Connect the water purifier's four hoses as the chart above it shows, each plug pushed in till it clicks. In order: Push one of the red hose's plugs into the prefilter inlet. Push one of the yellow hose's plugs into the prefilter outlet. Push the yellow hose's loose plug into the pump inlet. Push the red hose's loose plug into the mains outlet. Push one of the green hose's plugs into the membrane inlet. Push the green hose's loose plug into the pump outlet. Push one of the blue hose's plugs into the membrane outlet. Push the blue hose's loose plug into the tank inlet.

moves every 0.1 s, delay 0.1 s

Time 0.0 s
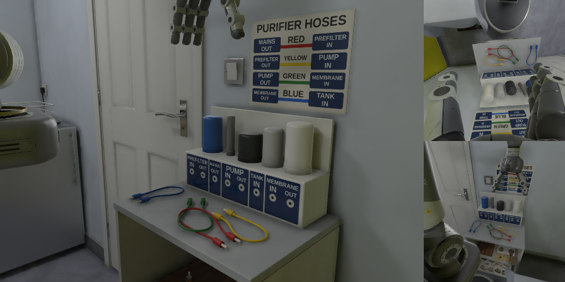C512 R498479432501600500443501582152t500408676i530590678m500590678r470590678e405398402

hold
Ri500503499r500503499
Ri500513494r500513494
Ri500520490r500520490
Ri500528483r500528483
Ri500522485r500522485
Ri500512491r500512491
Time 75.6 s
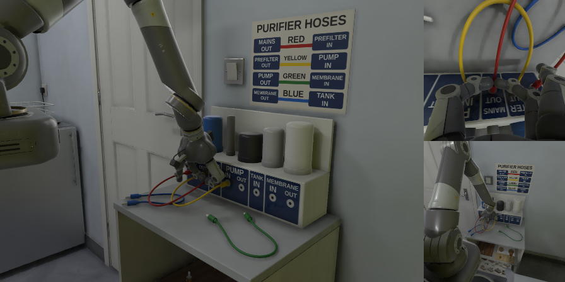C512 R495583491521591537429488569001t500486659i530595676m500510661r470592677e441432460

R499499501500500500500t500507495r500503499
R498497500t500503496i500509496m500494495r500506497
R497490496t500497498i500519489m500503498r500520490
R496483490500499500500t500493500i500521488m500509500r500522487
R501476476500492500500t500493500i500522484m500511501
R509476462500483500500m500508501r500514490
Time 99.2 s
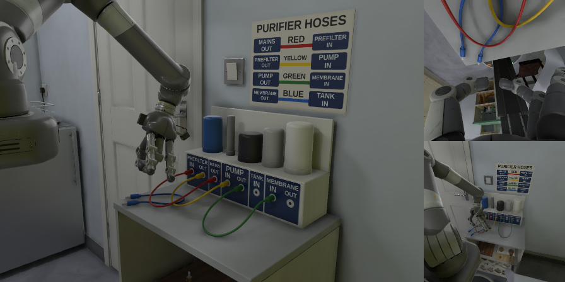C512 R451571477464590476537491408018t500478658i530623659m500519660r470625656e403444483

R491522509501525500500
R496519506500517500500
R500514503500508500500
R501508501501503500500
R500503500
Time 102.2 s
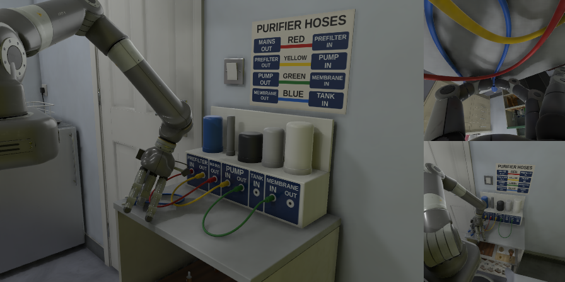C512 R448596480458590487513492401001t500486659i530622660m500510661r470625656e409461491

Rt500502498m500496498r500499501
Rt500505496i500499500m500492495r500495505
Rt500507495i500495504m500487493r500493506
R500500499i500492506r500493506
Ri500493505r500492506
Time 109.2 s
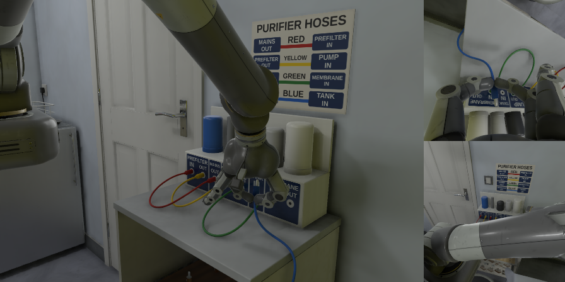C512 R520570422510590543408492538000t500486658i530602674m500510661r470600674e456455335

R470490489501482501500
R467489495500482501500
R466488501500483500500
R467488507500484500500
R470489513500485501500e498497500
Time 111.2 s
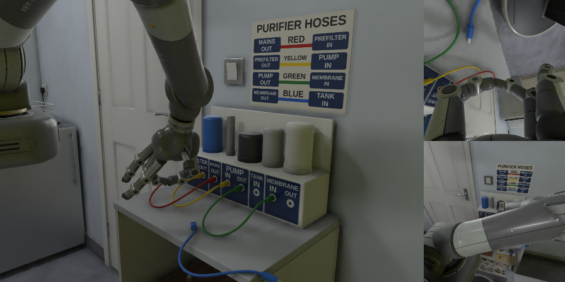C512 R471570449476590537408491463000t500488657i530602674m500506659r470596676e467455346

hold
R500500501
Rr500499500
hold
hold
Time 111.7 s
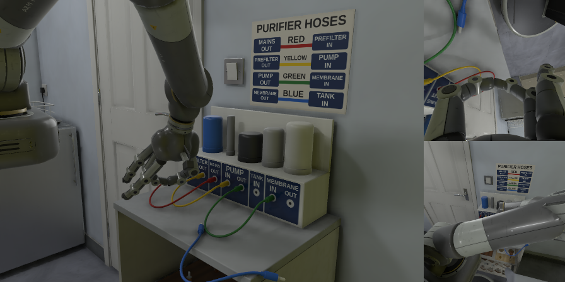C512 R471570450476590537408491463000t500488657i530602674m500506659r470594677e467455346

hold
hold
hold
hold
hold
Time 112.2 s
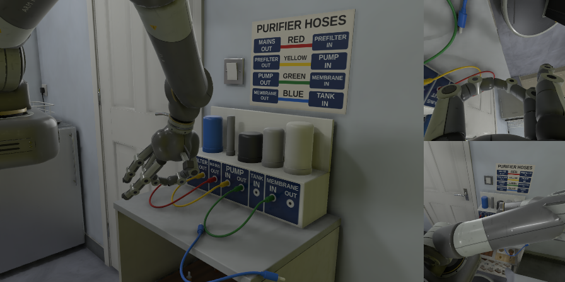C512 R471570450476590537408491463000t500488657i530602674m500506659r470594676e467455346

hold
hold
R506500493500502500500i500506496r500501500
R514500484500505500500t500502498i500509494m500497497r500510495
R522501475500516500500t500495500i500517488m500507500r500517491e480499478
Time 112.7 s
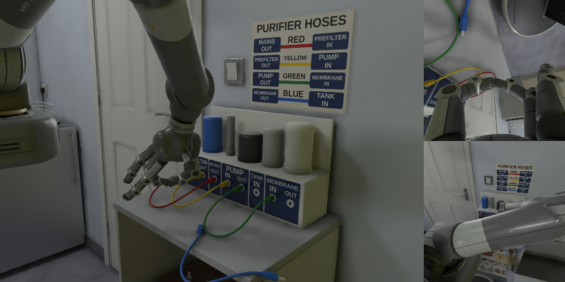C512 R475570445479590539405491469000t500488657i530604673m500507659r470599674e465455343

R528503470500527500500t500490501i500523482m500513500r500523486
R528502470500533500500i500519485m500512501r500519487
R526501473500535500500r500514489
R523501476500534500500t500497500i500506494r500508493
R521501477500533499500i500504496
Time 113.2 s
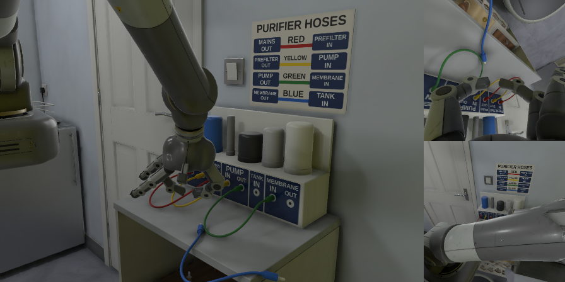C512 R489571432502590544404490525017t500479658i530622659m500519660r470623659e452446336

R517502480499528499500i500504496
R514502485499522500500i500503497
R512503487500520500500
R511503487500519500500i500503497
R510501489500517500500i500503497
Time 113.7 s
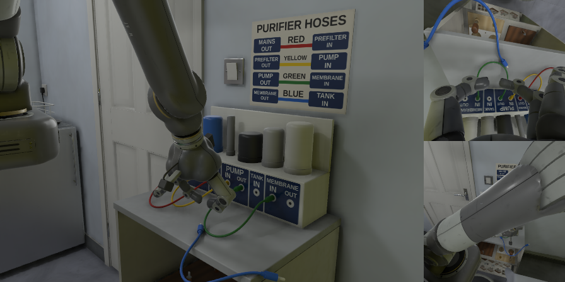C512 R497573423521590539425490565018t500478658i530620661m500520660r470625657e451428356

R510499490499515500500i500503497
R511498489499514499500e503483543
R511499489499514499500i500503497e502490531
R512501487499517500500i500503497e503493531
R516503485500522500500i500503497e506494537
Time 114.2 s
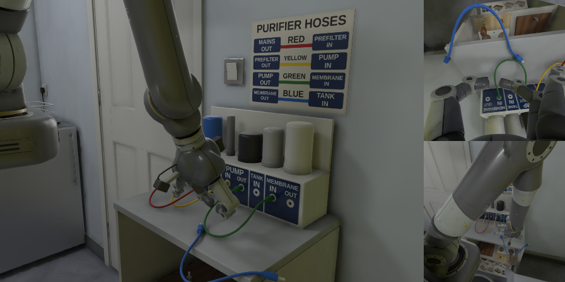C512 R503573417532590530448490585018t500478658i530617663m500520660r470625657e453419378

R519503482500527500500i500503497e508497539
R522505477499531500500i500504496e509500539
R524508473499534500500
R525512472499532500500i500506495
R523515473499527500500
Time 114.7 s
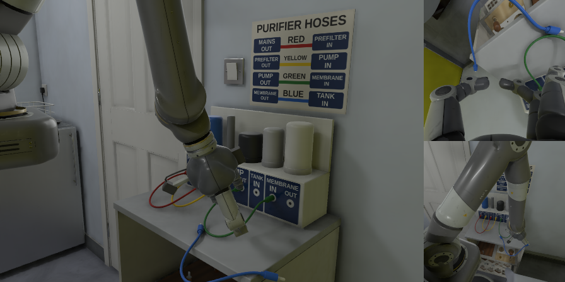C512 R516577404543590508503489599018t500478658i530616665m500520660r470625657e460421395

R516515480499518500500
R508513489499509500500i500505496
R503508495499504500500i500505496
R501504498i500505496
Ri500504496
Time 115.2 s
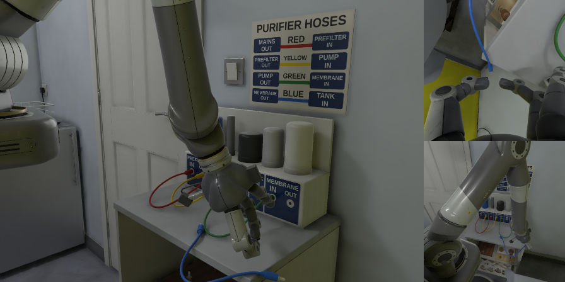C512 R521582398544590500521490597018t500478658i530622660m500520660r470625657e465426400

Ri500503497
hold
hold
R502506500499496505500
R503512498498493511500
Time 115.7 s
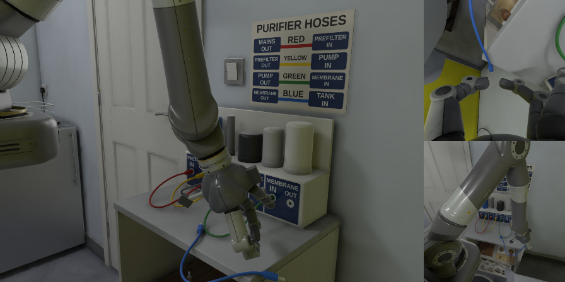C512 R521583398541591500519491598018t500478658i530624657m500520660r470625657e466427400

R504514497498492512500
R504513498499492512500
R503511497499493511500
R503510497499494510500
R503508499500496507500
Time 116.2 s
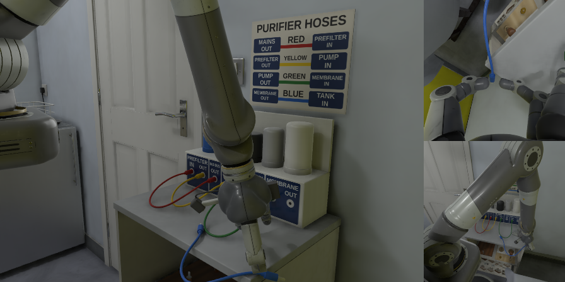C512 R523590396521598501506497600018t500478658i530624657m500520660r470625657e471433390

R501504500500498504500
R500501500
hold
hold
hold
R500504499
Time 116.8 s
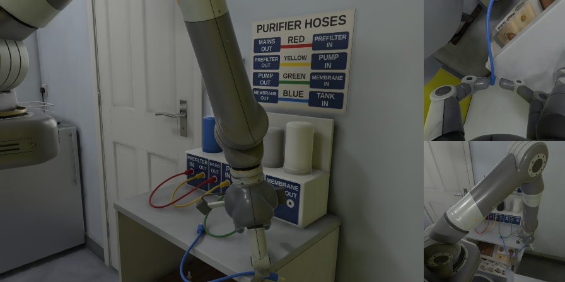C512 R523592396517599502504498600018t500478658i530624657m500520660r470625657e472435388

R500508498500499499500
R500509498
R500507499
R500506500
R500505501
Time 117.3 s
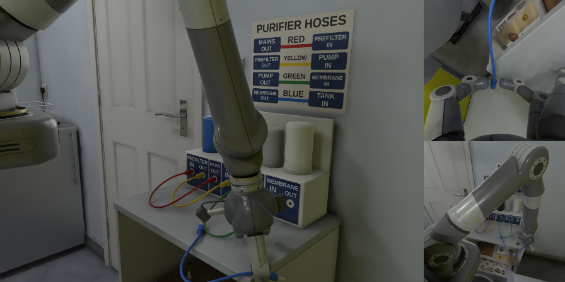C512 R523595395518598502503498600018t500478658i530625657m500520660r470625657e475438388

R500503501
R500501500
hold
hold
Rt500505500m500495500
hold
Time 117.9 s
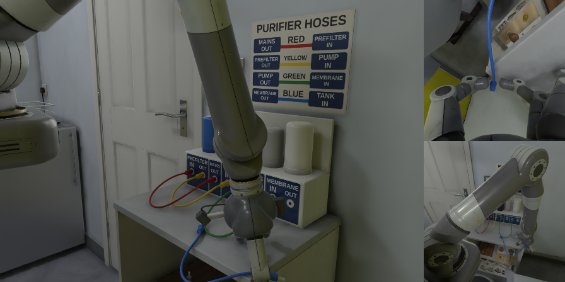C512 R523597396518598502503498600017t500479658i530625657m500519660r470625657e475439389

Rt500505500
Rt500504500m500495500
Rt500503500m500495500
Rt500503500
Rt500499499m500495500
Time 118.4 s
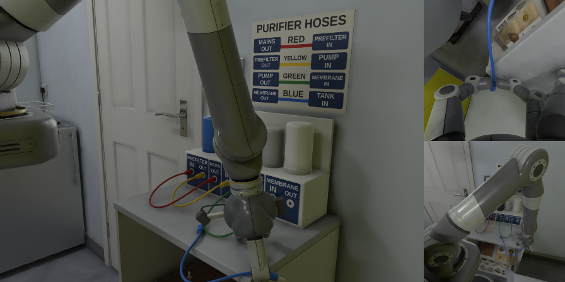C512 R523597396518598502503498600003t500484658i530625657m500511660r470625657e475439389

Rm500495500
Rt500501499i500499501m500498499r500499501
Rt500504499i500493506m500497498r500493506
Rm500498498
Rt500505498i500492506m500497498r500492506
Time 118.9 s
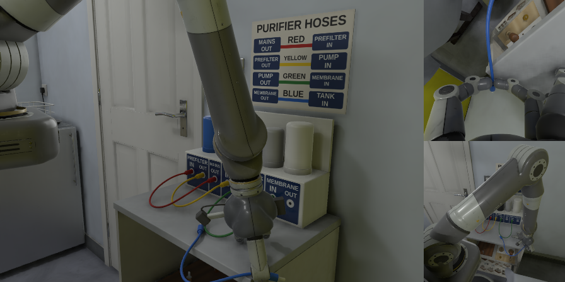C512 R523597396518598502503498600001t500484658i530621660m500509660r470620661e475439389

Ri500492506m500496498r500492506
Rt500506497i500492506m500494497r500492506
Ri500492506r500492505
R500500500t500507496m500492496r500492505
R500499500t500508496i500492506m500491495r500492505
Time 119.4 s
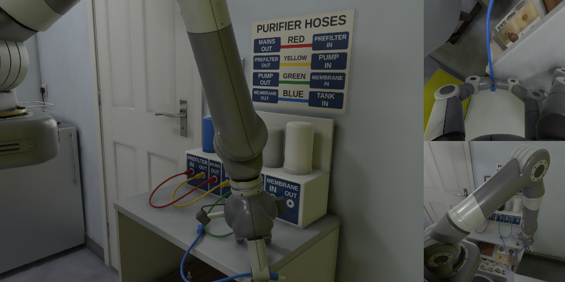C512 R523596396518598503503497600001t500484659i530618663m500508659r470608669e475438387

R500498500r500492505
R500497500t500509495i500492506m500490495r500492505
R500495501i500492505r500493504
R501492502i500492505
R501490504i500492505r500498501
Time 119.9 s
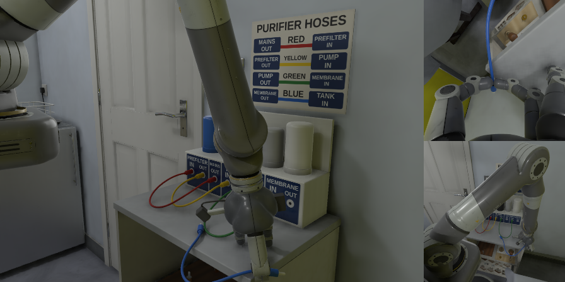C512 R524594396518598502503497600000t500485659i530608669m500508659r470598675e473436388

R502489505500500500500i500492505
R502490506i500492505r500499500
R501494504
hold
Rr500498500
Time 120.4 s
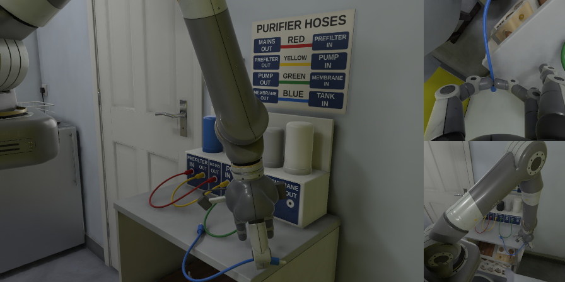C512 R524590398518598502504497600000t500485659i530599675m500508659r470596676e471434389

R500499500
hold
hold
hold
R502497501
R504492504
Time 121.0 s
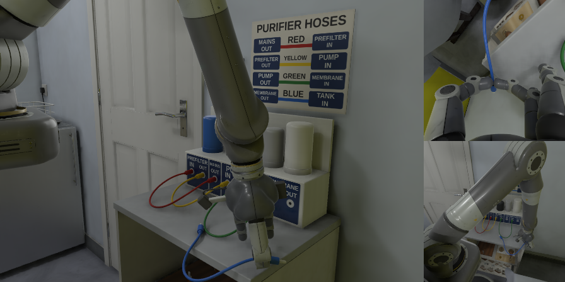C512 R524589399518598502504497600000t500485659i530599675m500508659r470594676e471433389

R505487510500497498500
R505484516500494496500
R506484521500492495500
R506485524500490494500
R507486526501487494500
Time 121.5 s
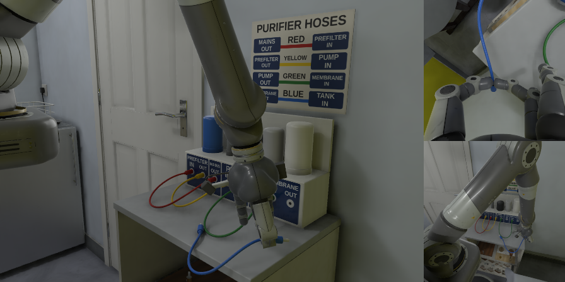C512 R528581408525597505491497600000t500485659i530599675m500508659r470594676e467428394

R508488527502485495500
R509491527502483495500
R510493528502480494500
R509497529502479495500
R507501529503480495500
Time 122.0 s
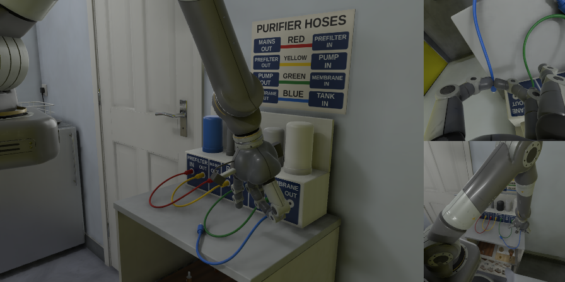C512 R532576424530594517457497590000t500485659i530599675m500508659r470594676e467428389

R506505529504480495500
R506507527504481496500
R509509520503485497500
R510509513502489498500
R508506508
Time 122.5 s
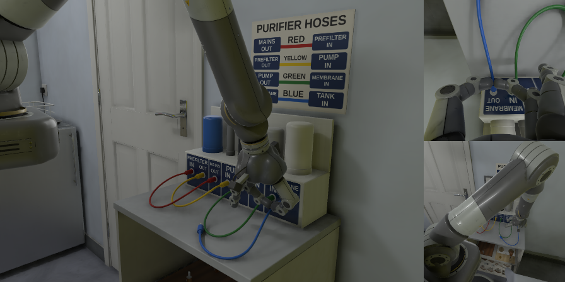C512 R536580436529591531431497572000t500485659i530599675m500508659r470594676e473439379

R505503505501499499500
R502502503
R502501501
hold
hold
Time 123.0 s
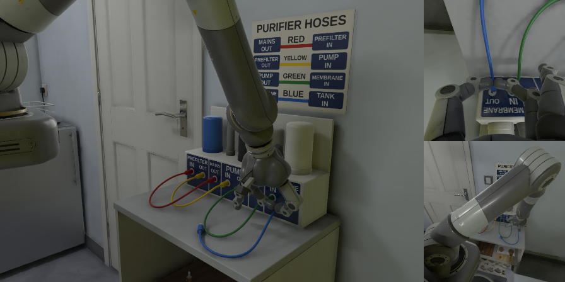C512 R538581438529590532430497572000t500485659i530599675m500508659r470594676e475441379

hold
R502501503499505501500
R504502505498510502500
R504502507
R503501505499502500500
R503502501
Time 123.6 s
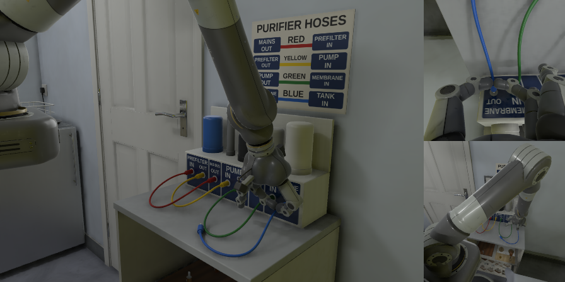C512 R540582440530591528437497578000t500485659i530599675m500508659r470594676e475439388

R503502502
R502502504
R503500503
R503499503
R504499503
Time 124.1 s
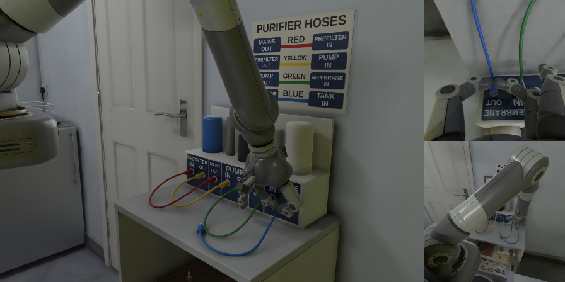C512 R541583441530591528437497578000t500485659i530599675m500508659r470594676e476440388

hold
hold
hold
R505498505501500500500
R507498507501498499500
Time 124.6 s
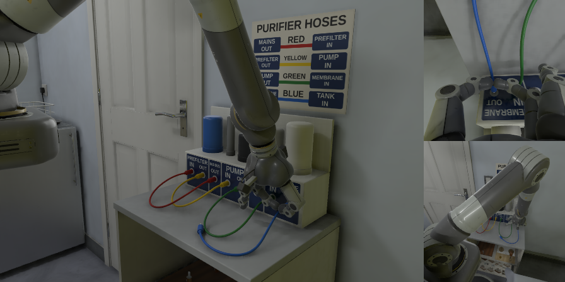C512 R541583441530591528437497577000t500485659i530599675m500508659r470594676e477441387

R510497510501496499500
R511497512501495500500
R511498512501495500500t500505497i500500499m500495498r500502500
R512499513501494499500t500503499i500503498m500498500r500507497
R510500513i500507496r500511495
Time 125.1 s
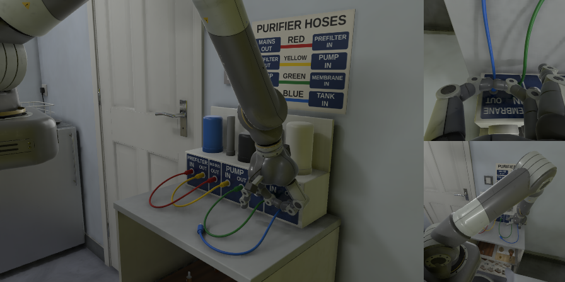C512 R543583442526592531429497570000t500487657i530598675m500505657r470594676e478446381

Ri500509495m500498501r500512494
R503500508501500499500i500508495r500512494
R500500504i500506496r500508495
R498500502
R498501501
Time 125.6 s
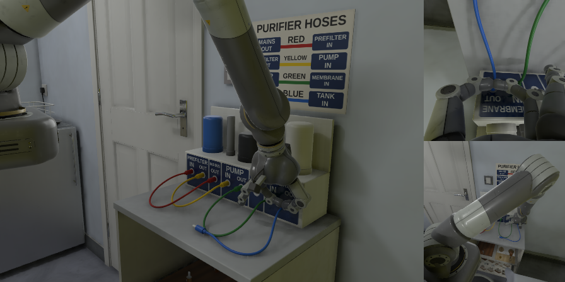C512 R544582443527591532427497569000t500487657i530609669m500506657r470609669e478445380

R498501501i500502499r500502499
hold
hold
hold
R498499500t500501499i500503498m500502500r500503498
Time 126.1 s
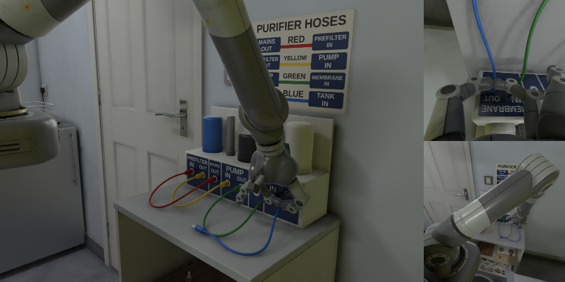C512 R543582443527591532427497568000t500487658i530611667m500506658r470611667e478445380

R496492497t500496500i500509493m500509502r500509493
R494485493499501501500t500492501i500512490m500513502r500513490
R487482486497510504500t500492500i500510492
R481483481495519507500i500506495
R477487481494526509500
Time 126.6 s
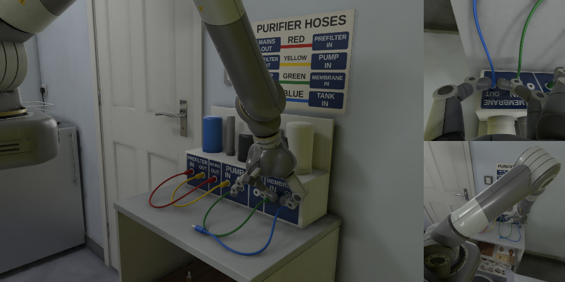C512 R539576438526593527435496576015t500480658i530623658m500518660r470624658e471435384

R476491481493530511500e483474542
R477494483494531513500e487482536
R478495486495531514500
R478498488497531515500
R478501490499531515500
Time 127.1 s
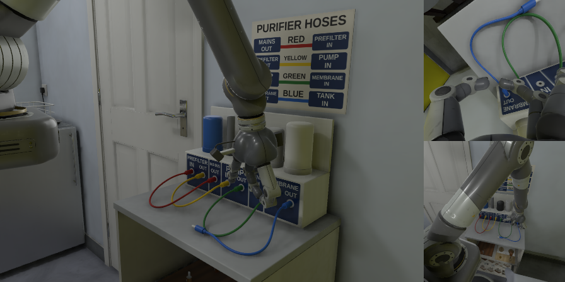C512 R527572429513599506487495599017t500478658i530624657m500519660r470625657e465426399

R477503491501531514500
R477504492502531514500
R475507492504530514500
R475511493506529513500
R476515495506526510500
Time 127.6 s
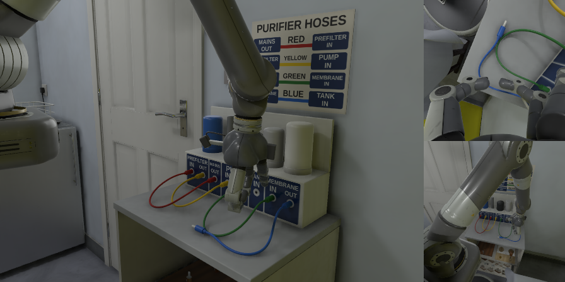C512 R514574424491599510546495588017t500478658i530625657m500519660r470625657e466427395

R479516496506522508500
R486514499504514505500
R495511500502506502500
R498507501501502501500
hold
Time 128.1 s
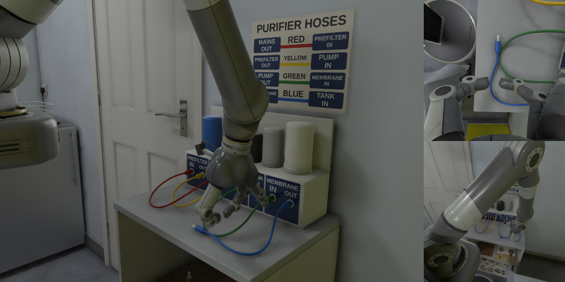C512 R506582423485597521570496571017t500478658i530624657m500519660r470625657e470431390

hold
R501509501
R501519501
R500522501
R500520500
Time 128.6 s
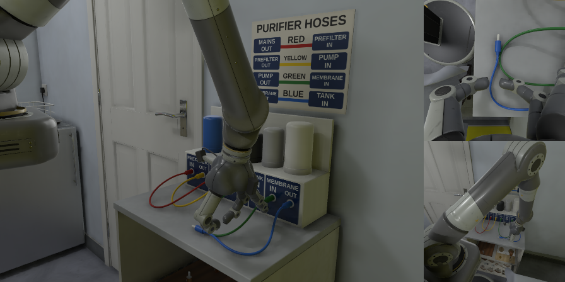C512 R506587424485597521570496571017t500478658i530625657m500519660r470625657e474436389

R500518500
R500516500
R500512500
R499507500
hold
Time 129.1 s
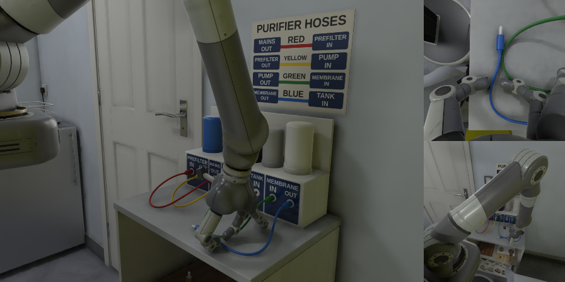C512 R506596424485597521570496571018t500478658i530625657m500519660r470625657e478442389

hold
hold
Rt500506501m500495500
hold
R501500501t500505500m500495500
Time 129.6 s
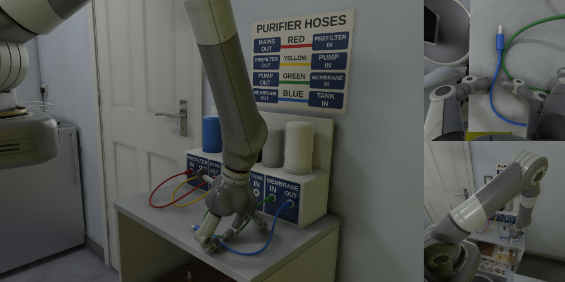C512 R506596424485597521570496571013t500480658i530625657m500517660r470625657e478442389

Rt500504500m500495500
R500500500t500503500m500495500
Rt500503500m500495500
Rt500504500m500494500
Rt500504500m500494500
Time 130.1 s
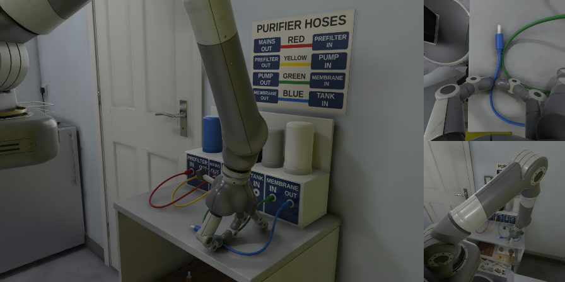C512 R506596424485597521570496571001t500486658i530625657m500510661r470625657e478442389

Rt500505499m500494499
Rt500501499m500497498
Rt500504497i500497503m500492495r500498502
Rt500507496i500493506m500489493r500494505
Rt500508495i500493506m500487492r500491508
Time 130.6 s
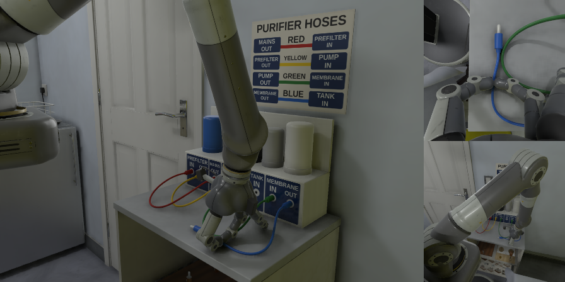C512 R506596424485597521570496571000t500487659i530624658m500509661r470624658e478442389

Ri500492506r500492507
R500500499i500492506r500492506
R497501498500499500500i500492506r500492506
R494501494500497500500i500492505r500491506
R491502490500497501500i500492505
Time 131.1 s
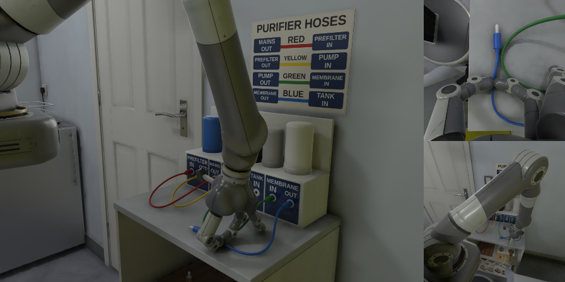C512 R506596423486597521569494572000t500487659i530611668m500508661r470615665e477441388

R491503490500497502500i500492505
R493503492499498502500i500492505r500495504
R495503495i500493504
Ri500496502
hold
